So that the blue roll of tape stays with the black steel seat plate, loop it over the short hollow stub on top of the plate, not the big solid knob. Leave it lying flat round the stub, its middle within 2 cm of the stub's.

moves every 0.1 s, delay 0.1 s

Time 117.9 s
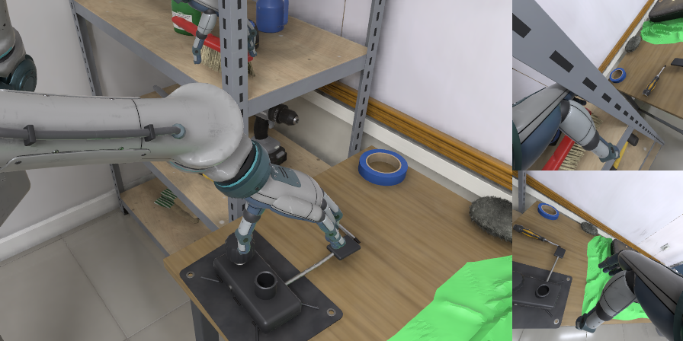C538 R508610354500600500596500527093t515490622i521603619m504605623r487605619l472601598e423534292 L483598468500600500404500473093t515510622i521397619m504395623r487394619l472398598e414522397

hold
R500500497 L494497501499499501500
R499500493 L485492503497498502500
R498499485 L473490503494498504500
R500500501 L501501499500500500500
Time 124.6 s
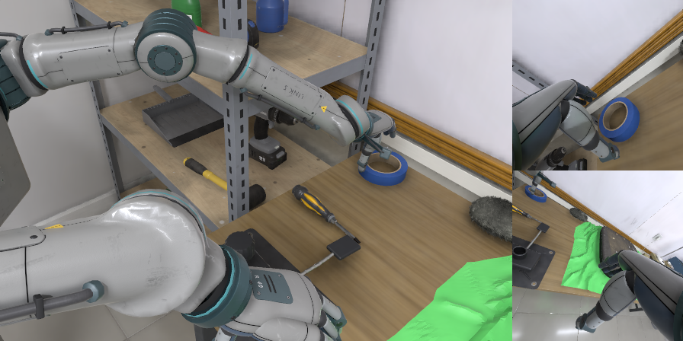C538 R504610316500600501596499527093t515490622i521603619m504605623r487605619l472601598e407542266 L565650459516594529436533430093t515510622i521397619m504395623r487395619l472398598e463574422

Lm502500500r502561485l505545503
Li502500500r503564461l508561485
Lr502544457l508551470
Lr501517471l505527472
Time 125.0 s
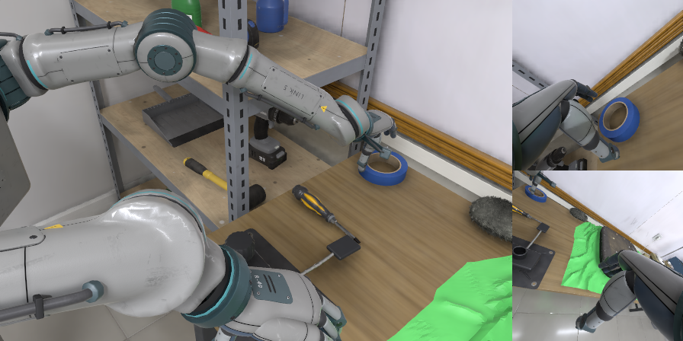C538 R504610316500600501596499527093t515490622i521603619m504605623r487605619l472601598e407542266 L565650459516594529436533430093t515510622i524397619m506395623r489460599l477450597e463574422

Lr501502490l503509482
Lr501501497l502502496
L500508500t500488500i500510503m500512500l502502495
L500521500r500501498
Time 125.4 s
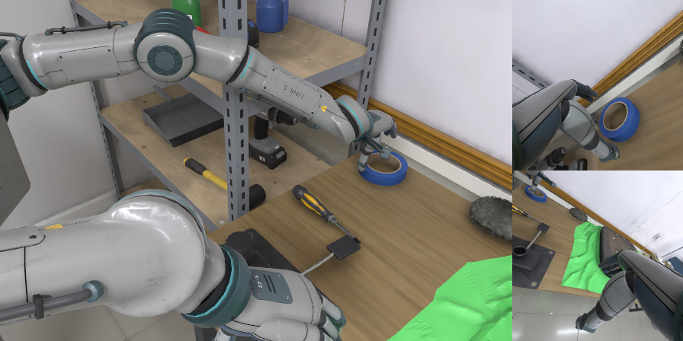C538 R504610316500600501596499527093t515490622i521603619m504605623r487605619l472601598e407542266 L565650459516594529436533430093t515510622i524397619m506395623r491468580l480467574e463575422

L501529500t500489500m500512500
L501530500t500489500i500511502m500511500r500500499
L501526500t500488500i500512501m500512500
L500520500i500511501m500512500
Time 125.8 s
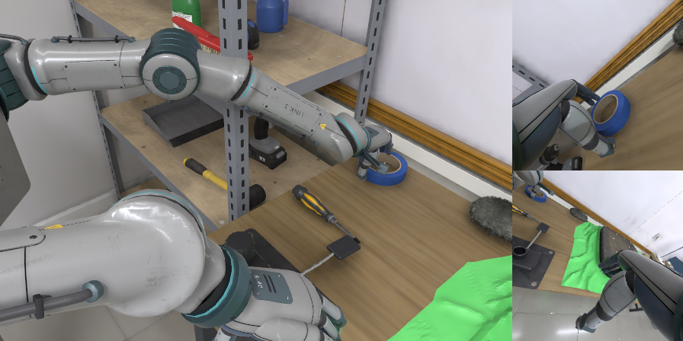C538 R504611316500600501596499527093t515490622i521603619m504605623r487605619l472601598e407542266 L566662459516594529436532430069t515495622i524410623m506411623r491469578l481468571e464586422

L500512500t500493500i500511500m500512500
Lt500495500i500509500m500505500
L500505501t501496500i500502500m500505500
Lt501494500i500503500
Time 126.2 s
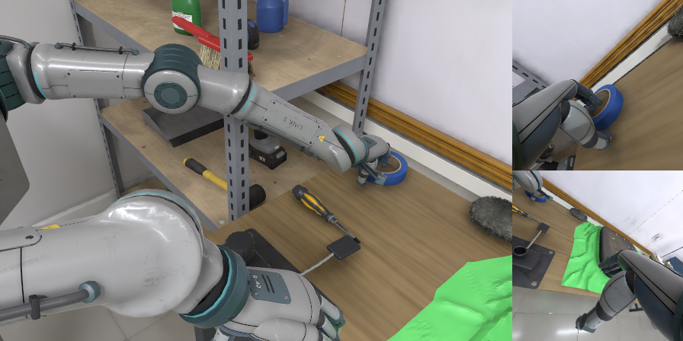C538 R504610316501600501596499527093t515490622i521603619m504605623r487605619l472601598e407542266 L566665458516594529436533430047t514485622i524424623m506423623r491469578l481468571e464589422

Lt501500500i499504500m500505499r500500499l501500499
Lt501489498i499511499m500509498r500501496l502500497
Lt502478494i498515498m500514496l502501496
Li499515497m500514496r500501496l502501496
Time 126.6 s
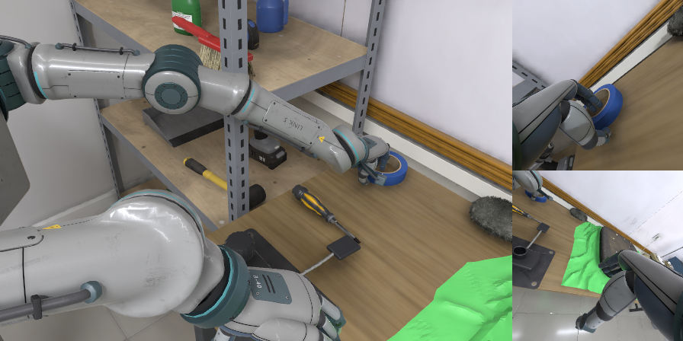C538 R504610316500600501596499527093t515490622i521603619m504605623r487605619l472601598e407542266 L566666459516594529436532430033t515478621i523430623m506430622r491469576l482468569e464589422

Lt502480493i499515496m500514496r500501496l502501496
Lt502485495i499512497m500512496r500501496l502500496
Lt502484494i499512497m499513496r500501496l501500496
Lt502482493i499512498m499513496r500501496l501500496
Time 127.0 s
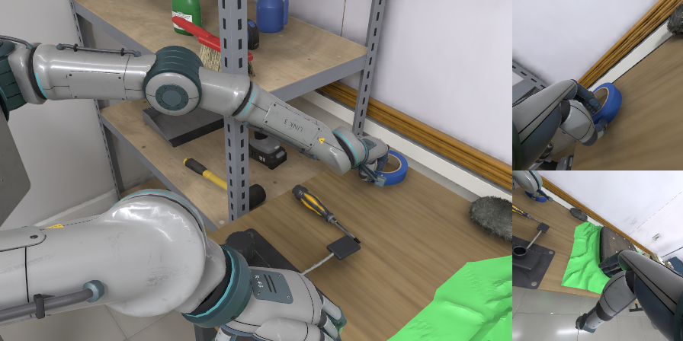C538 R504610316500600501596499527093t515490622i521603619m504605623r487605619l472601598e407542266 L566667459516594529436533430014t516467619i523439621m507438620r492470572l483469564e464589422

Lt502480492i499512497m499513496r500501496l501500496
Lt502478491i498514496m499514495r500501496l501500496
Lr500501496
L500495500t502477490r500500496l500500498
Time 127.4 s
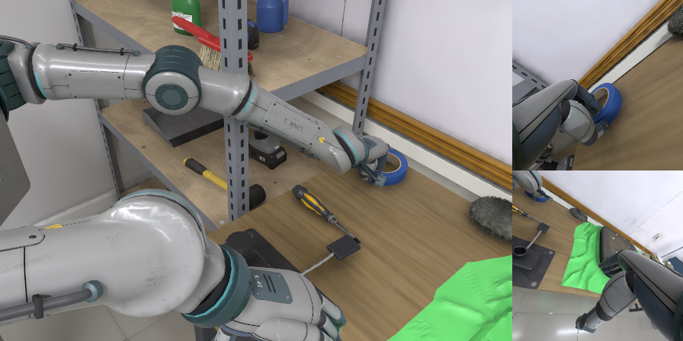C538 R504610316500600501596499527093t515490622i521603619m504605623r487605619l472601598e407542266 L566666459516594529436533430013t516468620i523441622m506440622r492471568l483469559e464589422

L499484500
L497470497
L494458492t502476489i499512496r500500497e496456496
L488459483500501500500
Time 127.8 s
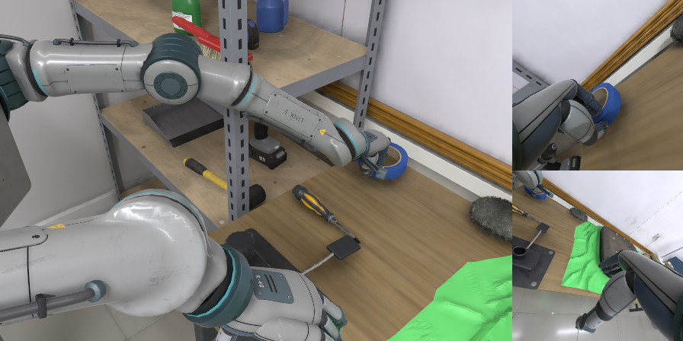C538 R504611316500600501596500527093t515490622i521603619m504605623r487605619l472601598e407543266 L565657458516594529436533431013t516469620i522441622m505441622r492471566l483469557e464576420

L480467473499503501500
L473476466499504501500
L469483462500504501500
L467488461500505502500
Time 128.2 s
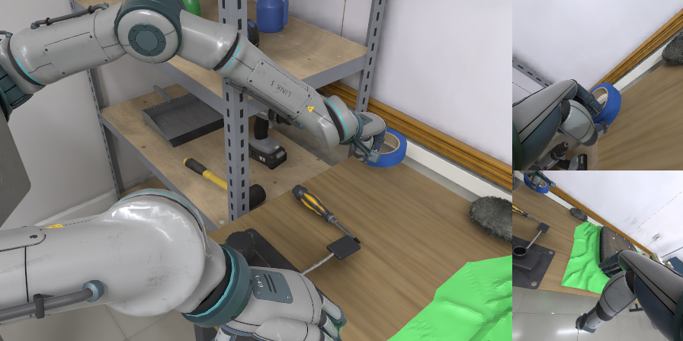C538 R504610316500600501596500527093t515490622i521603619m504605623r487605619l472601598e407543266 L556644445517595528432532433013t516469620i523441622m505441622r492472564l483469557e457556409

L467493460500506502500e479473473
L467495460499506502500e479475480
L467496460499505502500e481475492
L466496458499505502500e482475502
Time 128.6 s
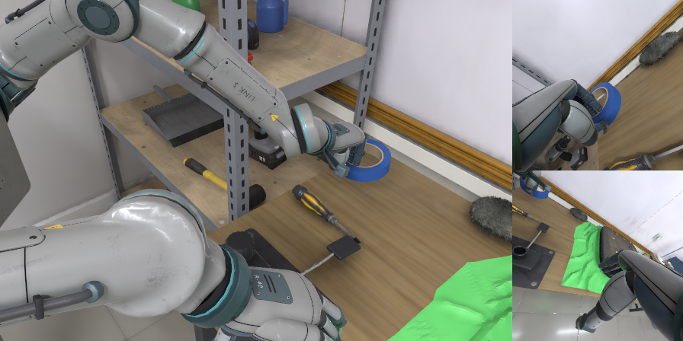C538 R504610316500600501596500527093t515490622i521603619m504605623r487605619l472601598e407542266 L541641428518595526427530439013t516469620i523441622m505441622r492472564l483469557e447545400

L466497457499506501500e483479503
L467498457499506501500e485482504
L468498459499506502500e486485500
L468498459499506502500t501476489e487487502
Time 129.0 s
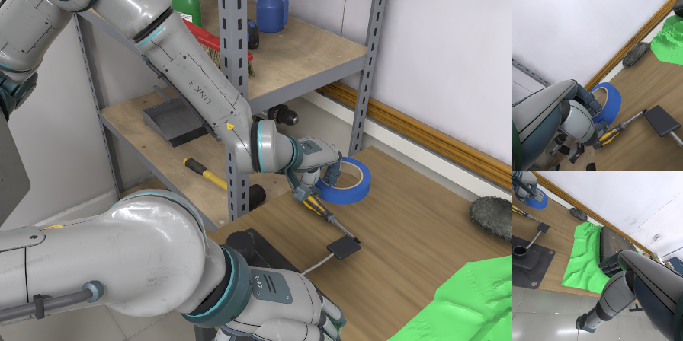C538 R504610316500600501596500527093t515490622i521603619m504605623r487605619l472601598e407542266 L527639410519595523421529445013t516469620i523441622m505441622r492472564l483469557e440536400

L468498458499506501500e487490498
L468499457499505501500e490492497
L468501456499505502500e493495497
L468503456499506502500e493497494
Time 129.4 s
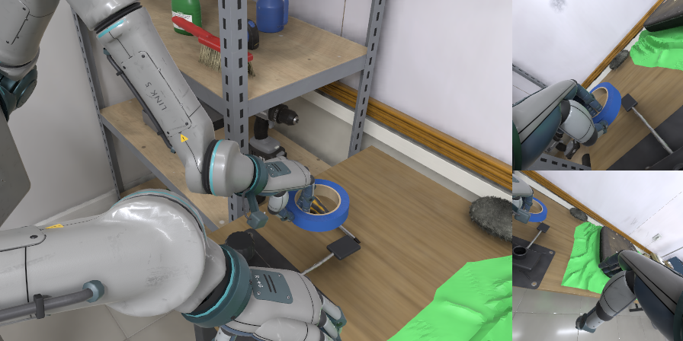C538 R504610316500600501596499527093t515490622i521603619m504605623r487605619l472601598e407542266 L513639392519596521416527452013t516469620i523441622m505441622r492472564l483469557e435532399

L468503457500506501500e496499496
L469502460499506501500e496499495
L472501465499506502500e495499494
L476501471499505501500e501501499
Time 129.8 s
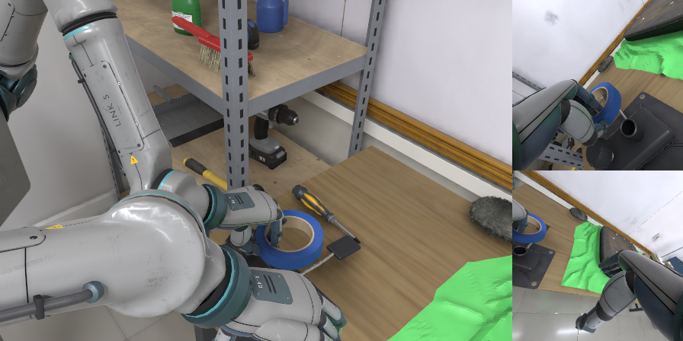C538 R504610316500600501596500527093t515490622i521603619m504605623r487605619l472601598e407542266 L499640374519596518412525460013t516468620i523441622m505441622r492472564l483469557e433532396

L482502477499504501500e504503501
L489502486499503501500e502502500
L496500494
L499499498
